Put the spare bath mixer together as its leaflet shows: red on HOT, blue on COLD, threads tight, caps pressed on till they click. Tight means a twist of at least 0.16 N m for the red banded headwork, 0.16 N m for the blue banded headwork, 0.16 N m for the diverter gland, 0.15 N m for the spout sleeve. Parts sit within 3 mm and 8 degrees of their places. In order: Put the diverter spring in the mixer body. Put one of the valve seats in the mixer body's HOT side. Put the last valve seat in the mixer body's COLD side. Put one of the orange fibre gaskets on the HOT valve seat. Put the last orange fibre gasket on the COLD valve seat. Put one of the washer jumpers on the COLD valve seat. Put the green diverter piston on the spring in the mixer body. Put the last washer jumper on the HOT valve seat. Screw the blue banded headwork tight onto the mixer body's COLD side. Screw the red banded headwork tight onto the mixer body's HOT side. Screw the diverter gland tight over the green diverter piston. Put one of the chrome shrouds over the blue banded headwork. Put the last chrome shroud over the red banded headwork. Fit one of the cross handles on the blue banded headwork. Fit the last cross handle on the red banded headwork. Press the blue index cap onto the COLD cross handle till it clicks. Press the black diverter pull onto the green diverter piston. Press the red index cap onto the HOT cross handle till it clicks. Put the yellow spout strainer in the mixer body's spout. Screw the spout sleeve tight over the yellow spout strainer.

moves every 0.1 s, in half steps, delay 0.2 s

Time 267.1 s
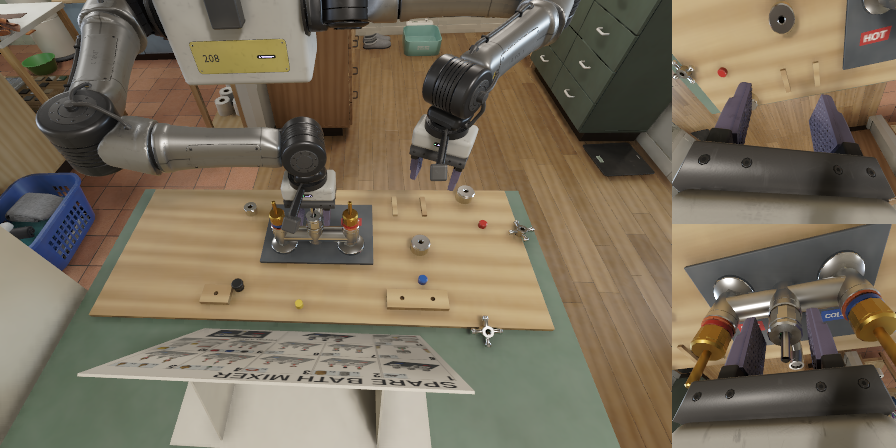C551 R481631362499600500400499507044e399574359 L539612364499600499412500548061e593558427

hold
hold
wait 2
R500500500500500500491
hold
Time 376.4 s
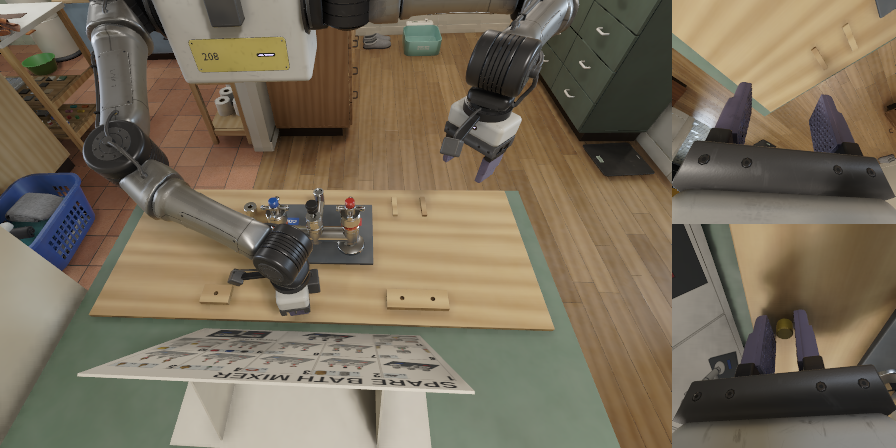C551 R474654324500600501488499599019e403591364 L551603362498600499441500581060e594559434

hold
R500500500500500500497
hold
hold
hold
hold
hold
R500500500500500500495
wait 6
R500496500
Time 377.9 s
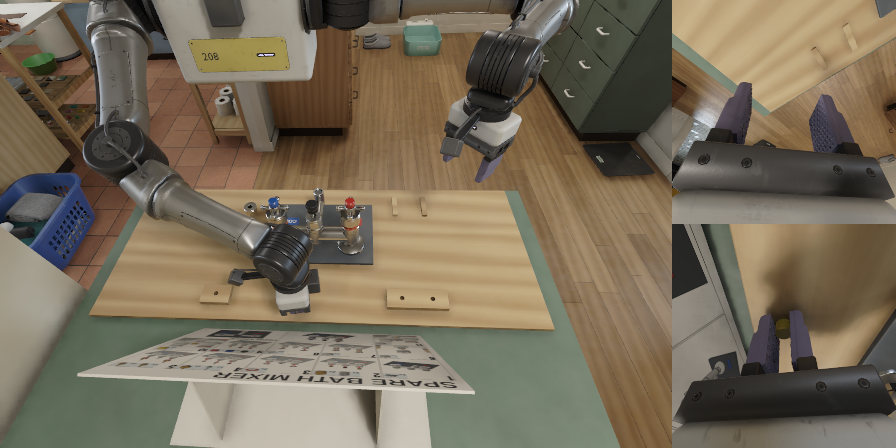C551 R474654324500600501488499599015e403591364 L551603362498600499441500581060e594559434

R500488500
R498480499
R498472499
R500464500
R501458503
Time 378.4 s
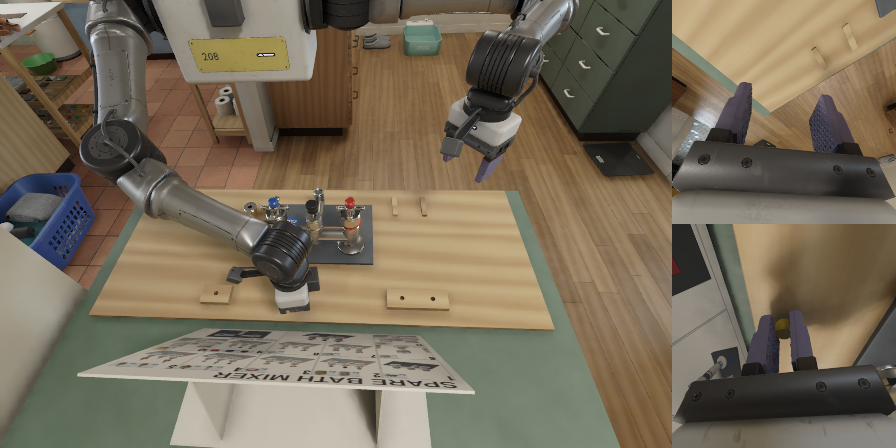C551 R474651323500600501488499599015e402590363 L551603363498600499441500581060e594559434

R501452503
R500446504
R501438507
R502436512500498500500
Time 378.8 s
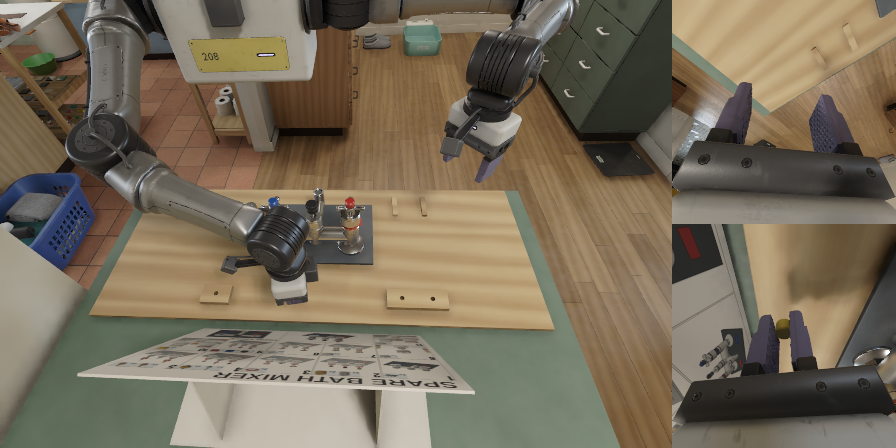C551 R474642324501600501488499599015e400586362 L551603363498600499441500581060e594559434

R504436517500494500500
R504440521502492501500
R507442529502488501500
R508444538500482500500
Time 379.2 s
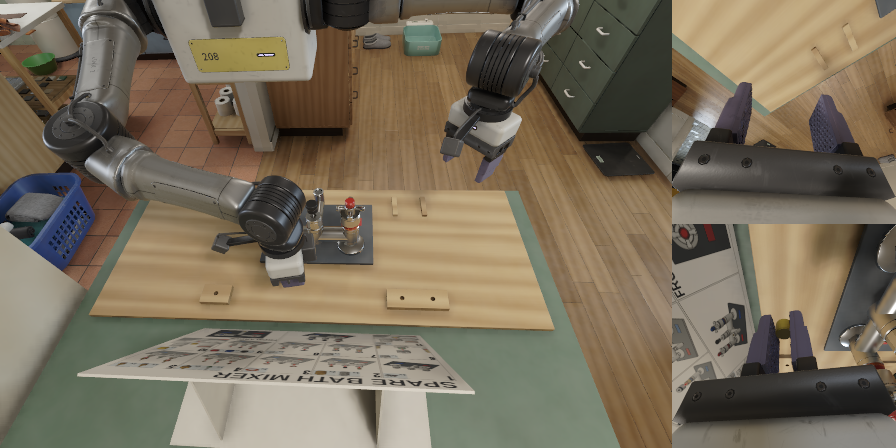C551 R474629326501600500486500599015e398579359 L551603362498600499441500581060e594559434

R506452548500480500500
R505460554500478500500e491490496
R508470560502478501500
R511478563502478501500
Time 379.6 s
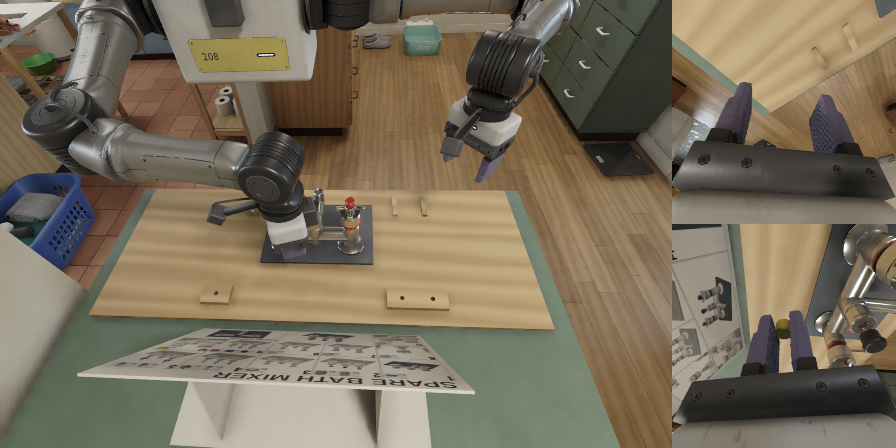C551 R476617335501600500475500597015e395573358 L551603362498600499441500581060e594559434

R512484564500480500500
R512492564500484500500
R510498558502484501500
R508498553502480501500
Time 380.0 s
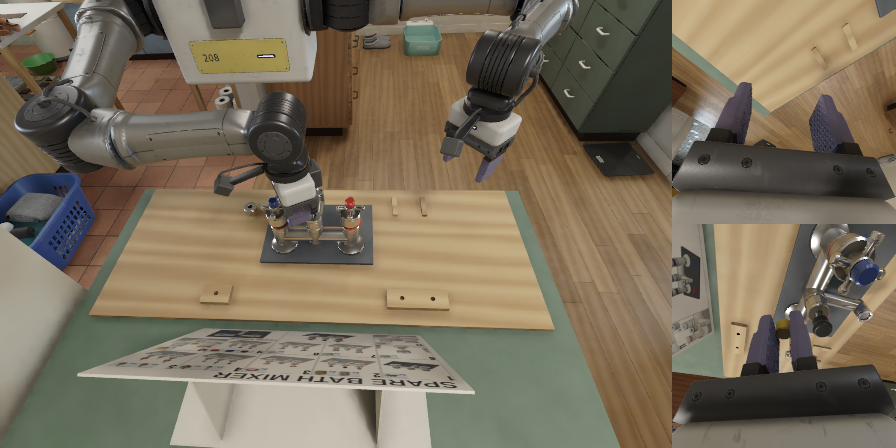C551 R478611348500600500459500591015e395572358 L551603362498600499441500581060e594560434

R509498556500478500500
R509500562500478500500
R510506565500476500500
R510510565500472500500
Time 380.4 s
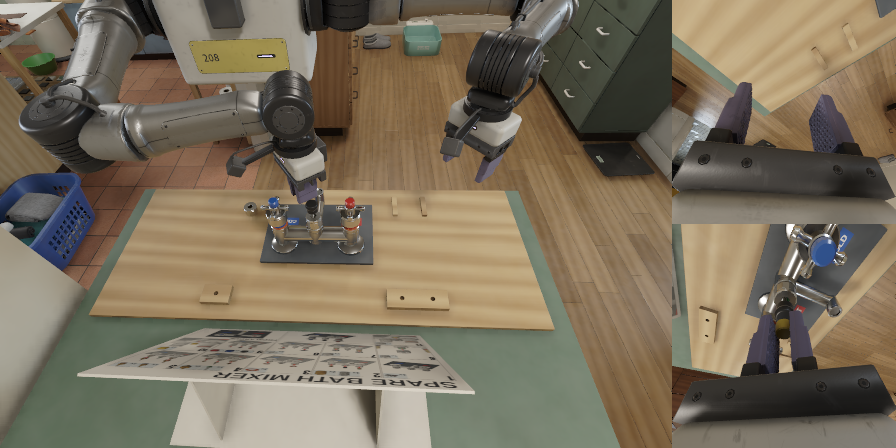C551 R480611361500600501447500585015e396572358 L551603362498600499441500581060e594560434

R508516564502470501500
R506522559502470501500
R506534548500476500500
R506544537500482500500
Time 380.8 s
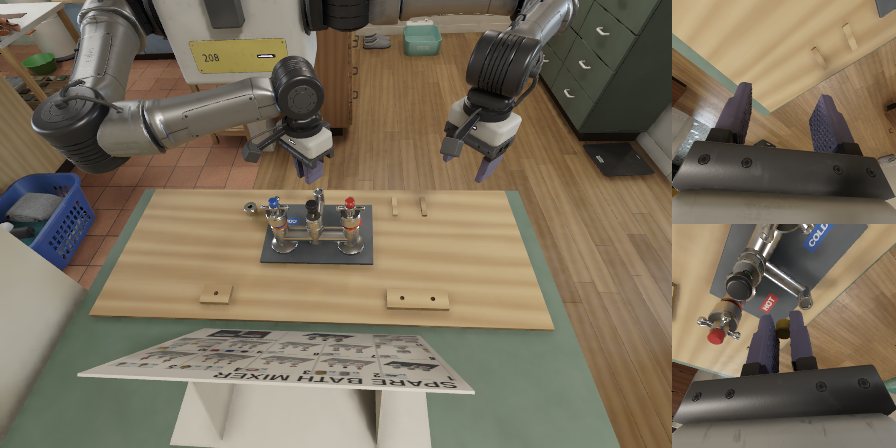C551 R481613375500600501431499572015e400573359 L551603362498600499441500581060e594560434

R503546525
R501542513
R502536505
R502530501
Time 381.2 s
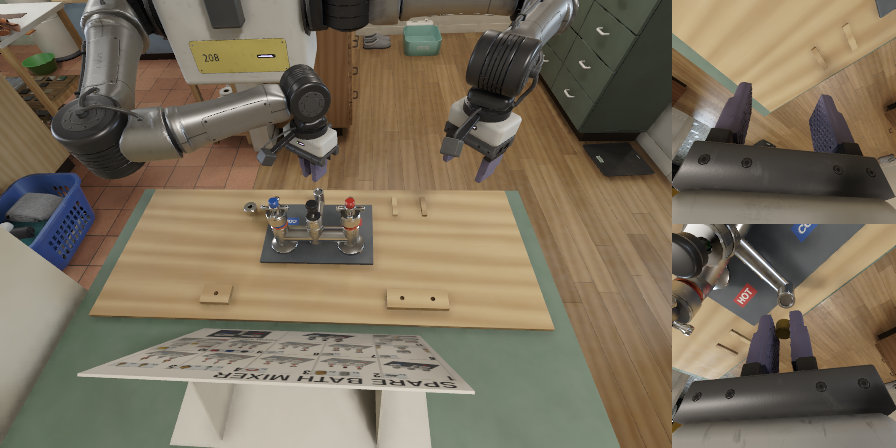C551 R482621384499600501422499562015e403578360 L551603363498600499441500581060e594560434

R501522503
R499514502
R500508500
hold
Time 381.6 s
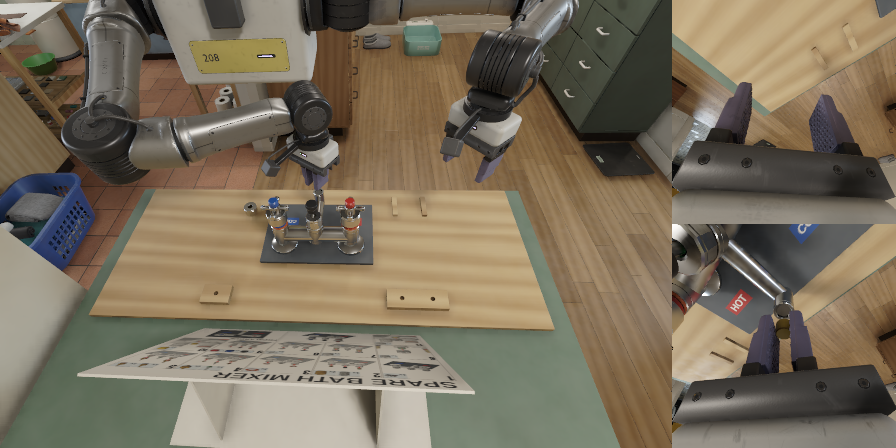C551 R483628385499600501422499562015e403582361 L551603362498600499441500581060e594560434

hold
hold
R502506501
R504512502
R504514502
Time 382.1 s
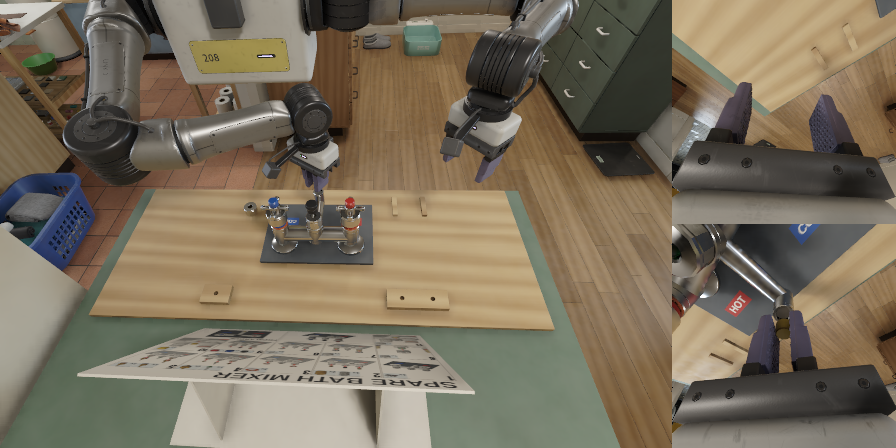C551 R483629385499600501422499562015e403582361 L551603363498600499441500581060e594560434

R502512501
R500510500e497512503
R497506501
R498504499
